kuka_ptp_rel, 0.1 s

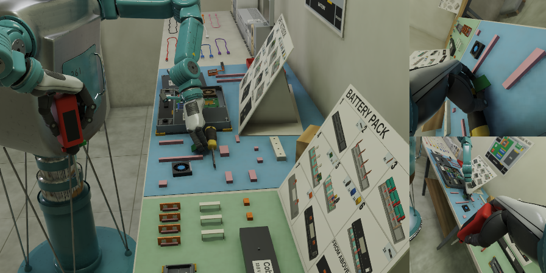R joints 3 63 48 118 111 -102 -24, 335 -395 239, -2 15 -99, 62 78 10, 35, tips 16 13 124, 22 63 126, 4 63 125. L joints 101 15 -121 98 47 -30 35, 504 -31 1, 26 8 -96, -29 96 0, 12, tips 17 -28 107, 17 -66 108, 6 -43 74. Torso joints 248. Base. Camera 818 -1144 624, -24 86 -45, 97 24 -5

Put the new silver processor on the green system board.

R: GRIP(20.4)
L: PTP_REL {A1 0.18, A2 0.19, A3 0.12, A4 0.49, A5 -0.03, A6 -0.27, A7 0.12}
L: GRIP(10.4)
L: SET_index({index_x 0.2, index_y 1.8, index_z -0.1})
